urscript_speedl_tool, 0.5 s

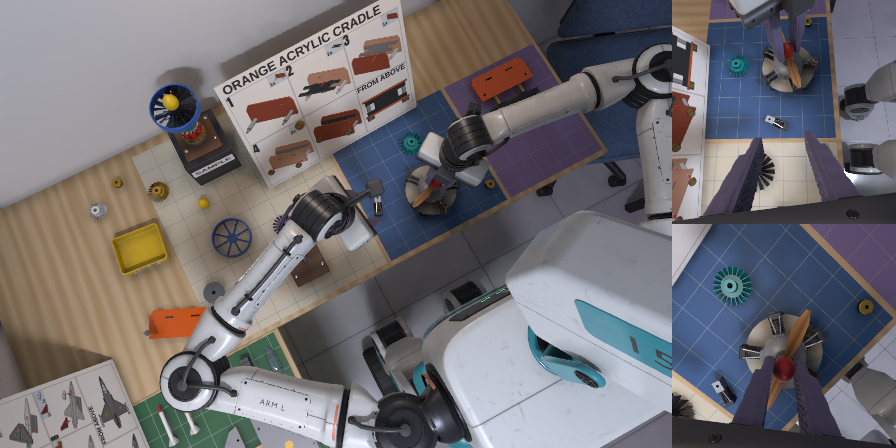R 227 1024 300, 0 100 0, 87 0 -49, 25. L 62 938 215, 35 91 24, 57 0 -82, 50. Base. Camera 1124, 0 98 19, 100 0 0

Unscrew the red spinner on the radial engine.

speedl(in_tool([0.000, 0.001, -0.002, 0.00, 0.01, -1.97]), a=5) # right
rq_move(254) # right
speedl(in_tool([0.000, 0.000, 0.000, 0.00, 0.00, 0.00]), a=5) # left
rq_move(156) # left
set_base([0.000, 0.000, 0.000])
